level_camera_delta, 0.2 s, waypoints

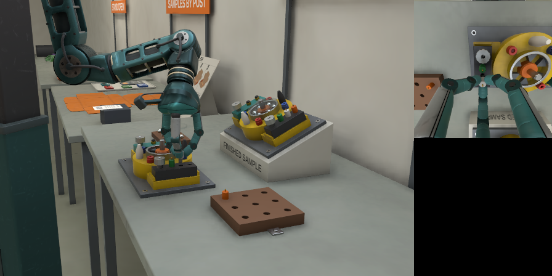R -62 310 1009, 0 100 0, 15 0 99, 9, tips 0 -13 151, 10 6 152, -11 6 152. Base. Camera 400, 0 27 96, 100 0 0

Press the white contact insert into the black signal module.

R501507500500499500491t500509495i487492492m513492492 B500500500
